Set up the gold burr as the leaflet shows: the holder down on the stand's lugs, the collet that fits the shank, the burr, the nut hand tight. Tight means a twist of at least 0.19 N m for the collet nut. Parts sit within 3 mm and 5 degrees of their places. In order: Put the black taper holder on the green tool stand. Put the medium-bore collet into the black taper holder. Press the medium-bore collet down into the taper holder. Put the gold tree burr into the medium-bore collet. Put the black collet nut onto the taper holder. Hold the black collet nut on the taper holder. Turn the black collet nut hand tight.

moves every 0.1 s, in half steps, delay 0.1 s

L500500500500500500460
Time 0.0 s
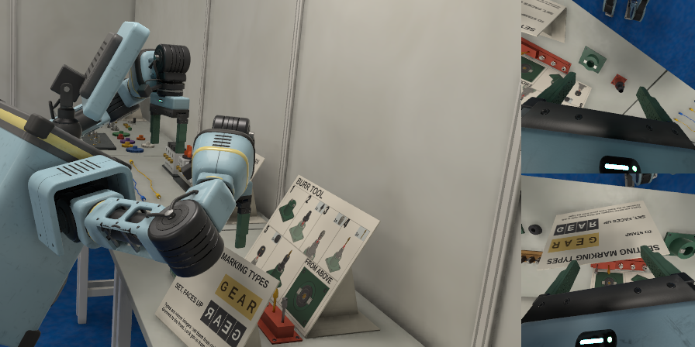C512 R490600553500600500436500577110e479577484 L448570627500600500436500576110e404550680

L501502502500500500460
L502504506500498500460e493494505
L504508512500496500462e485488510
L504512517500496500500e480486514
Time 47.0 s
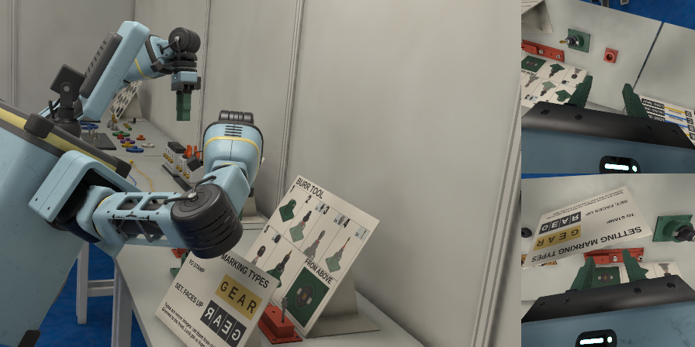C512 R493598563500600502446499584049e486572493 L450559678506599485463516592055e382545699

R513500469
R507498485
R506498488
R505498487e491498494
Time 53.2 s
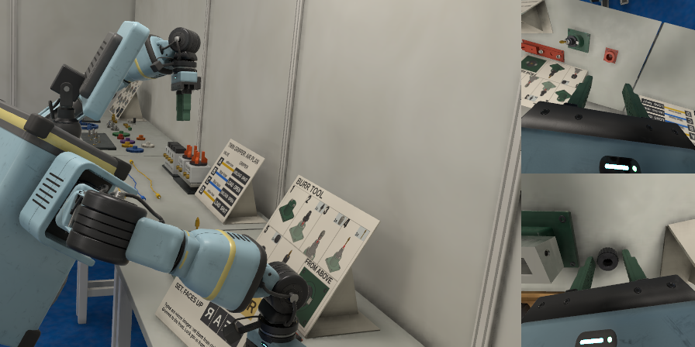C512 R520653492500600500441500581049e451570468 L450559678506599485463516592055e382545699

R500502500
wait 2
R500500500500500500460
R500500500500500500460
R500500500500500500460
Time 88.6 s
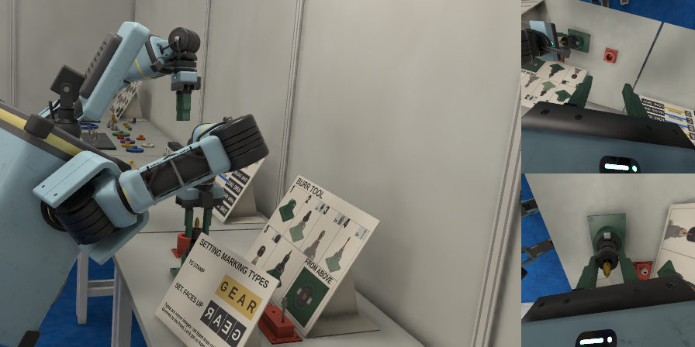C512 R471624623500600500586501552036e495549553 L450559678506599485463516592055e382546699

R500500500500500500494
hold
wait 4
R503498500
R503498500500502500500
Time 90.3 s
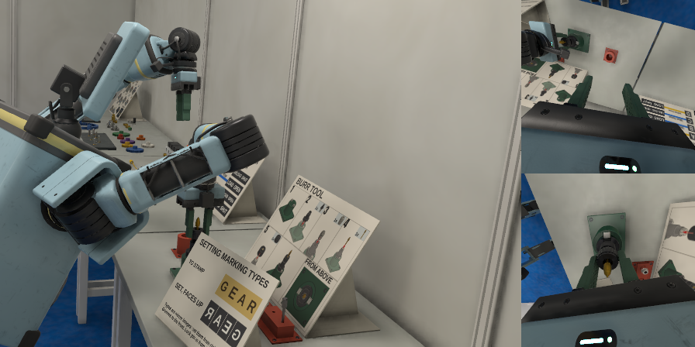C512 R471624623498600500586502551035e495549552 L450559678506599485463516592055e382546699

hold
hold
hold
hold
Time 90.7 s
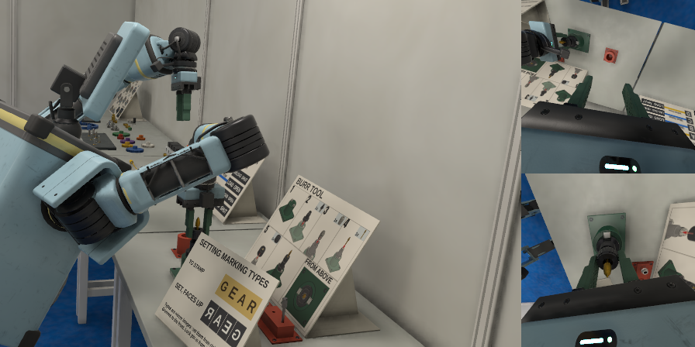C512 R471624623499600499586502551035e495549552 L450559678506599485463516592055e382546699

R500500500500500500519
hold
hold
hold
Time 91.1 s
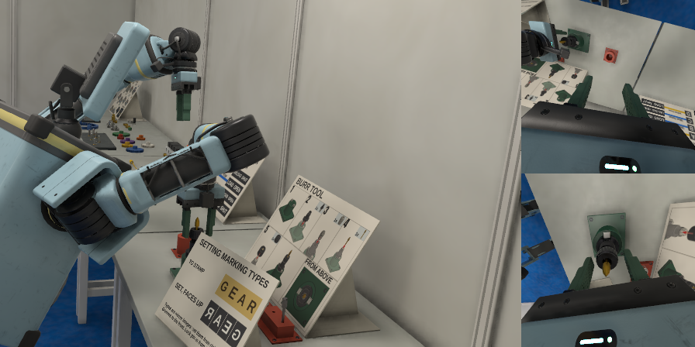C512 R471624623499600499586501551054e495549552 L450559678506599485463516592055e382546699

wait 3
R503500500500500497500
R503500500502500496500e494490499
Re494490499
hold
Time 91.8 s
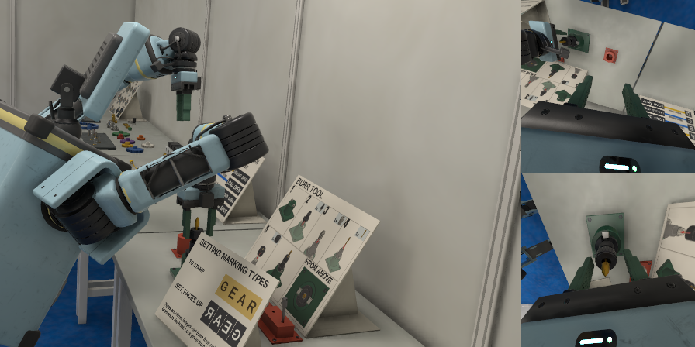C512 R472624623500600500586499551054e495548552 L450559678506599485463516592055e382546699

hold
hold
R498500501500476500500
R498500501500436500500
R497500500500408500500
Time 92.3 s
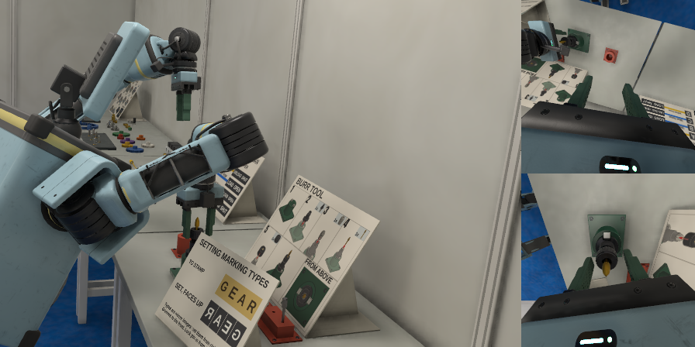C512 R471624623500600500578499563054e495548552 L450559678506599485463516592055e382546699

R497500500500400500500
R498500501499400498500
R498500501499400498500
R497500502500398500500
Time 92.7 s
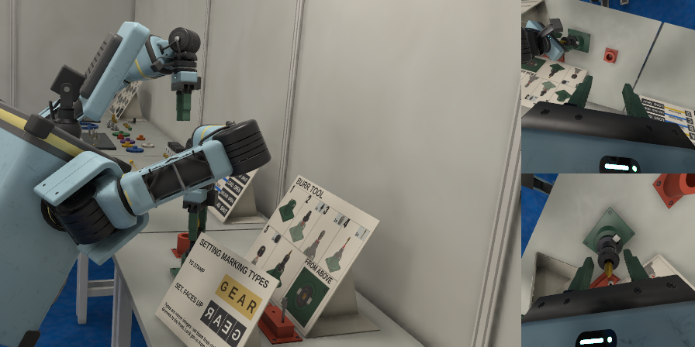C512 R471624623501600500513500599054e496551552 L450559678506599485463516592055e382546699

R497502500500402500500
R500500500500434500500
R500500500500474500500
R501500502
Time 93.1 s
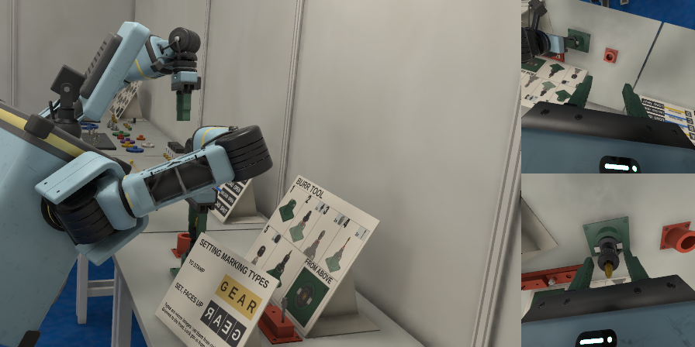C512 R471624623500600501456500590054e498554552 L450559678506599485463516592055e382546699

hold
hold
R500500500498500501494
hold
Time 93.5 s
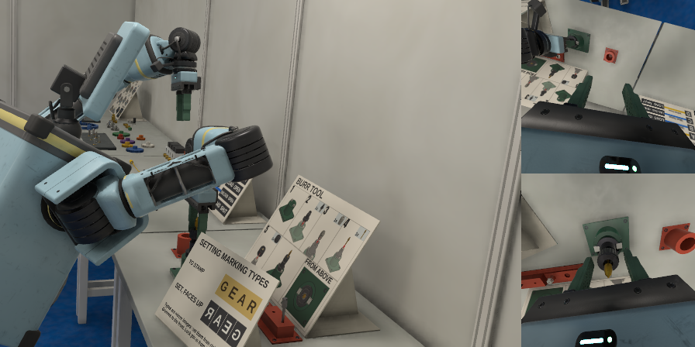C512 R471624624500600501456500590054e498554552 L450559678506599485463516592055e382546699

R500500500500500500494
R500500500500500500494
R500500500500500500494
R500500500500500500494
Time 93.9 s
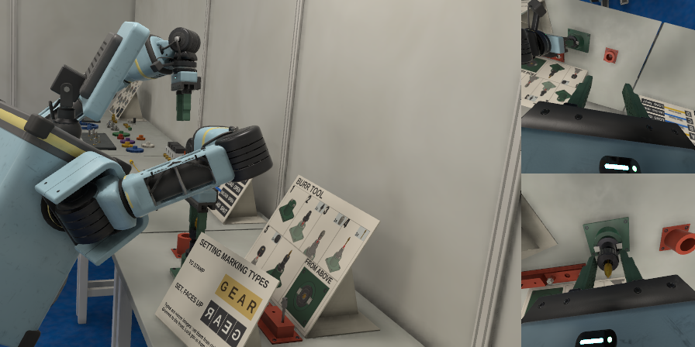C512 R471624624500600500455500590038e498554553 L450559678506599485463516592055e382546699

R500500500500500500494
R500500500500502500494
hold
R500500500500500500494
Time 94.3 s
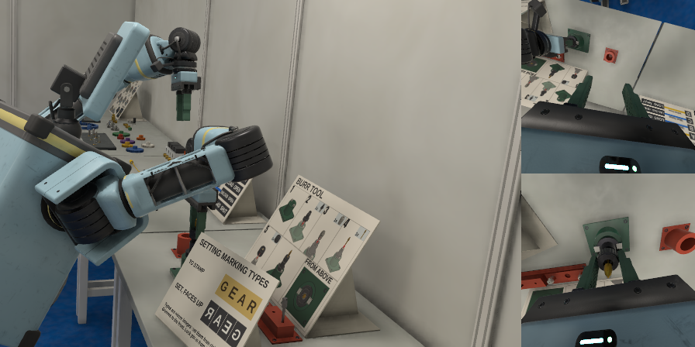C512 R471624624500600500456500590035e498554553 L450559678506599485463516592055e382546699

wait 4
R500500500500512500500
R500500500500542500500
R500500500500568500500
R498500501500578500500
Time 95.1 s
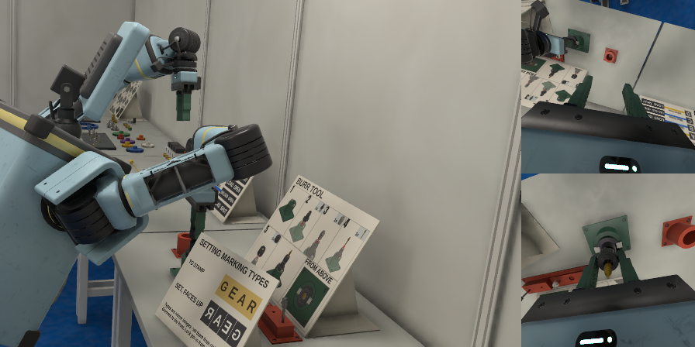C512 R471624624500600500470500595035e497553553 L450559678506599485463516592055e382546699

R498500501500578500500
R500500500500578500500
R500500500500578500500
R500500500500578500500
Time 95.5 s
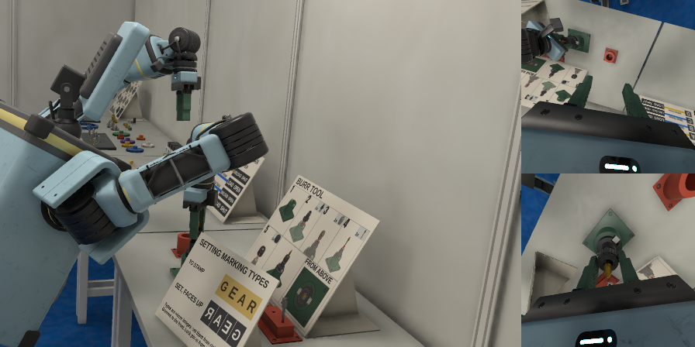C512 R471624624500600500529500596035e494547553 L450559678506599485463516592055e382546699

R500500500500578500500
R500500500500566500500
R500500500500536500500
hold
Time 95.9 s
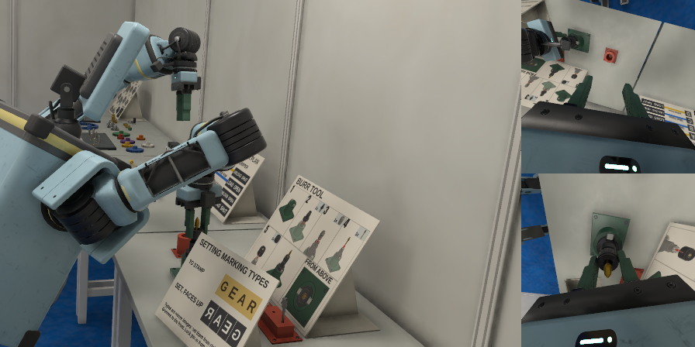C512 R471624623500600500575500566035e493546553 L450559678506599485463516592055e382546699

hold
R500500500500500500519
hold
hold
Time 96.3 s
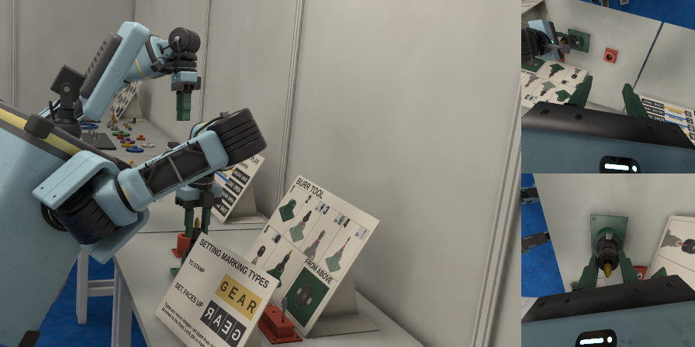C512 R471624623500600500578500562040e493546553 L450559678506599485463516592055e382546699

hold
hold
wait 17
R500500500500516500500e510518498
R502500499500526500500
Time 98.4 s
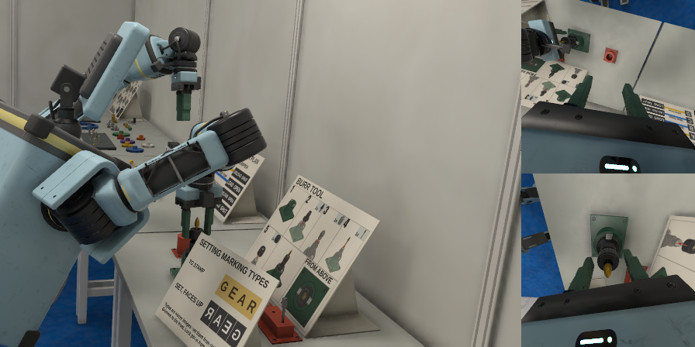C512 R471624623500600500579500561054e493546553 L450559678506599485463516592055e382546699

R502500499500516500500
hold
hold
hold
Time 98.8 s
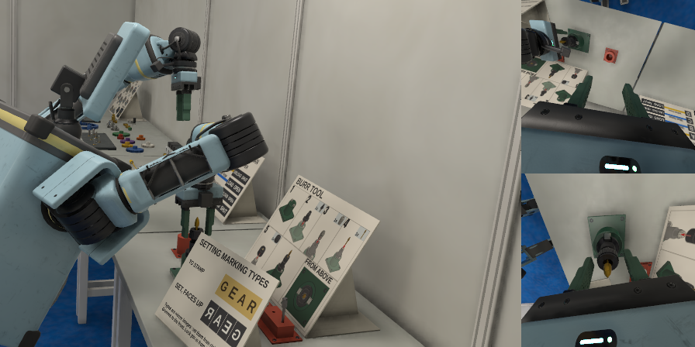C512 R471624623500600500585500553054e494548553 L450559678506599485463516592055e382546699

hold
R500500500500500500494
hold
R500500500500500500494
R500500500500500500494
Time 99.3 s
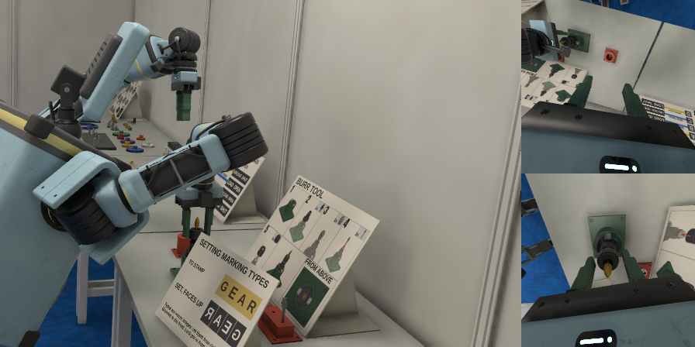C512 R471624623500600500585500553044e494548553 L450559678506599485463516592055e382546699

R500500500500500500494
R500500500500500500494
R500500500500500500494
R500500500500500500494
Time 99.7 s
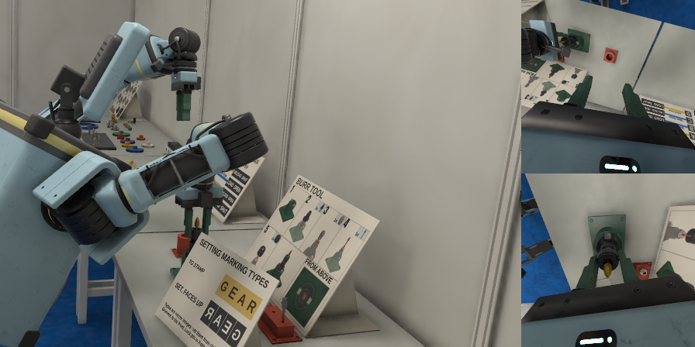C512 R471624623500600500585500553035e494548553 L450559678506599485463516592055e382546699

hold
R500500500500500500494
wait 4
R502500499500502500500
hold
R503500498501502502500
hold
hold
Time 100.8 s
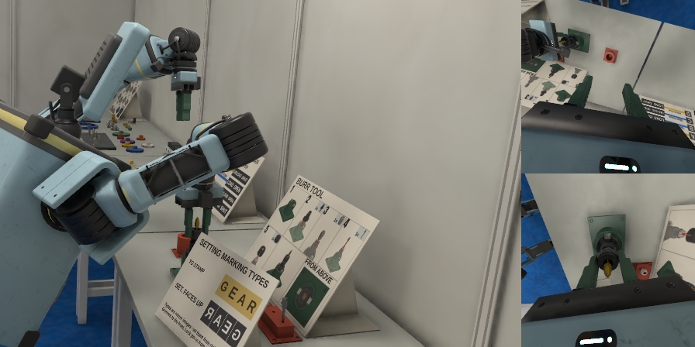C512 R471624623499600501586500552035e495548552 L450559678506599485463516592055e382546699

hold
R502500499499500498490
R502500499499500498514
R503500500500500500509
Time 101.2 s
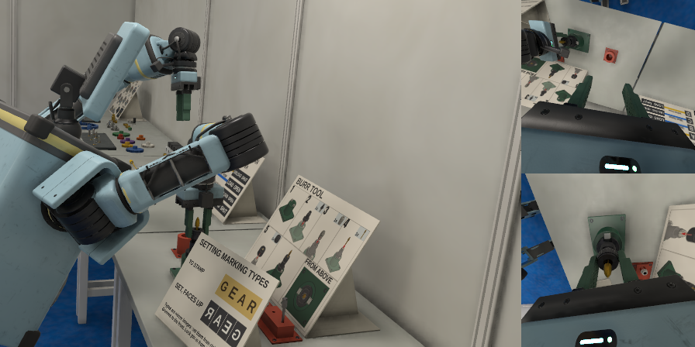C512 R471624623499600501586500552035e495548552 L450559678506599485463516592055e382546699

hold
hold
R498500501
hold
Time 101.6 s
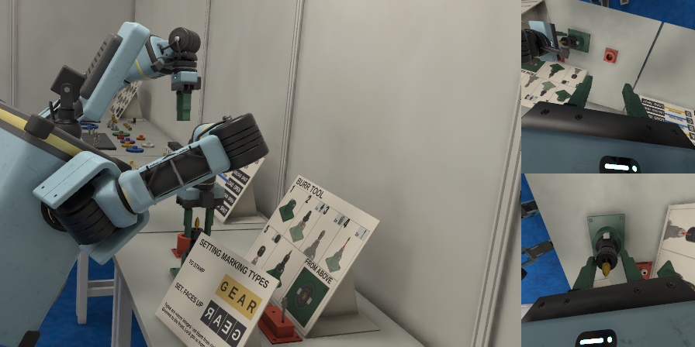C512 R471624623499600501586500552044e495548552 L450559678506599485463516592055e383546699

hold
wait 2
R498500501499488498500
R498500501499474498500
R498500501500454500500
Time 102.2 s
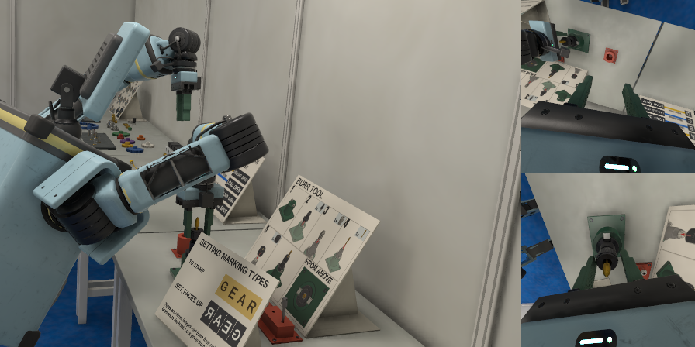C512 R471624623500600500584500555044e495548553 L450559678506599485463516592055e382546699

R500502500500436500500e512520496
R499502498500420500500
R499500498500408500500
R500498500500402500500e513524498
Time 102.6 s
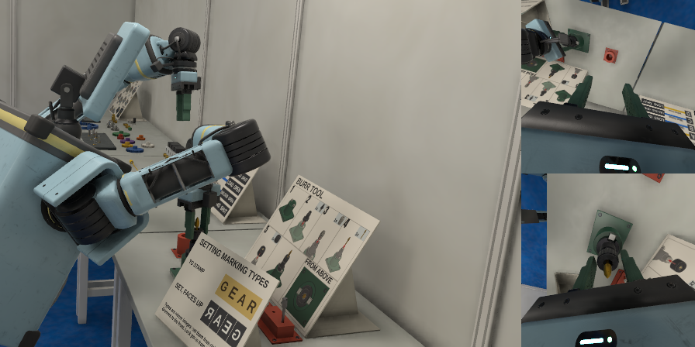C512 R471624623500600500550500587044e496552553 L450559678506599485463516592055e382546699

R500500500500402500500
R501502502500402500500
R500502500500400500500e510524500
R500500500500400500500
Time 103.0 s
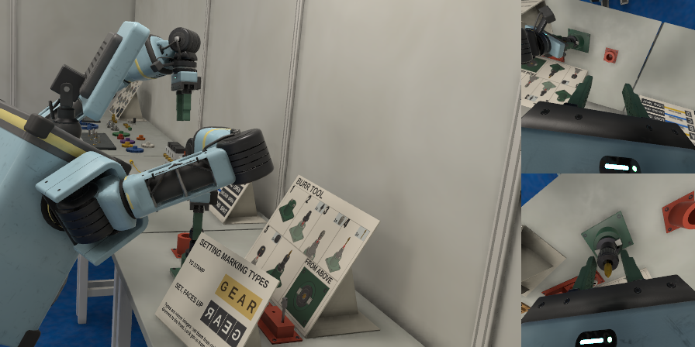C512 R471624623500600500478500597044e499556553 L450559678506599485463516592055e382545699

R502500499500402500500
R500498500500402500500e507518500
R500500500500402500500
R500502500500402500500e507520503
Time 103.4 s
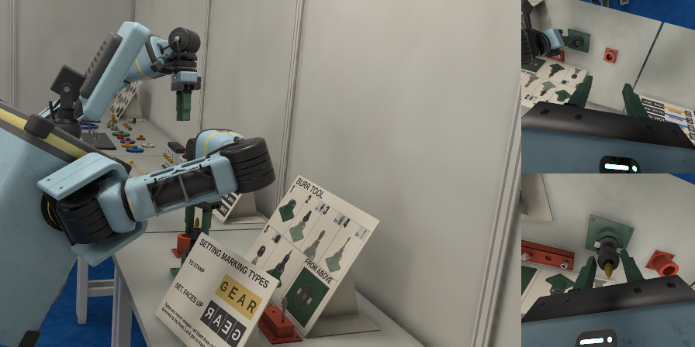C512 R471624623500600500417500555044e500560552 L450559678506599485463516592055e382546699

R500500500502400499500
R500500500502400499500e506518501
R500500500499402498500
R500500500499402498500
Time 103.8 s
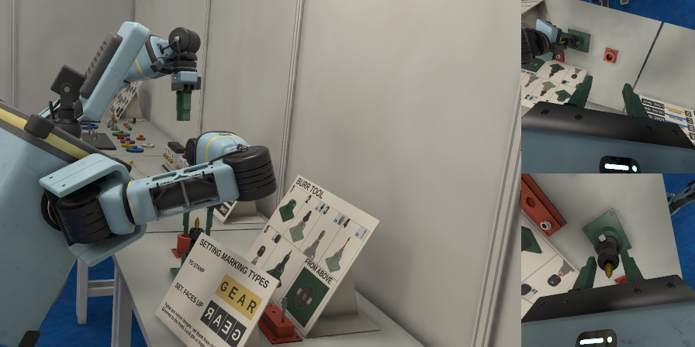C512 R470624623500600501402500483044e502564552 L450559678506599485463516592055e382546699

R498500501500402500500e504514502
R500500500500402500500
R502500499500400500500e506520501
R500500500500400500500
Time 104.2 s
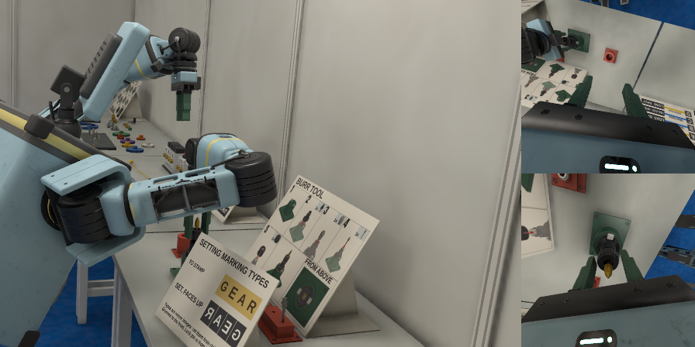C512 R470624623500600500440500420044e503567553 L450559678506599485463516592055e382546699

R500500500500402500500e504516502
R500500500500402500500
R500500500500402500500e504514499
R500500500502400499500
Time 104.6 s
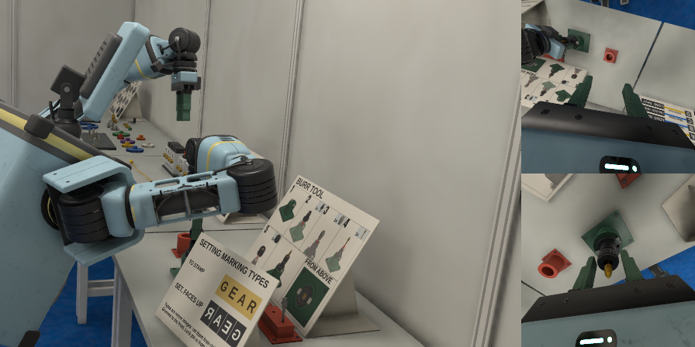C512 R470624623500600500511500401044e503571553 L450559678506599485463516592055e382546699

R500502500502402499500e503514500
R500500500500414500500
R500500500500428500500
R500500500500448500500e496484501
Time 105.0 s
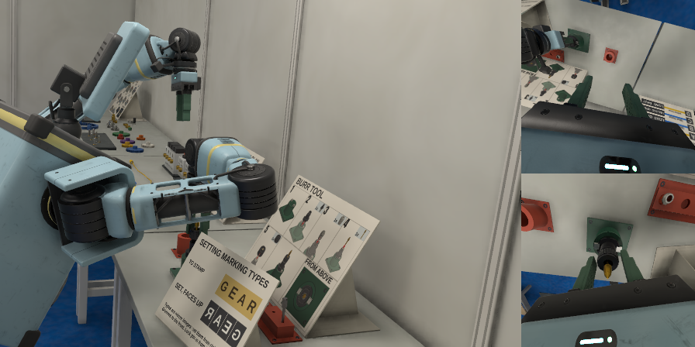C512 R471624623500600500574500433044e504573554 L450559678506599485463516592055e382546699

R500500500500466500500
R500498500500482500500
R500500500
hold
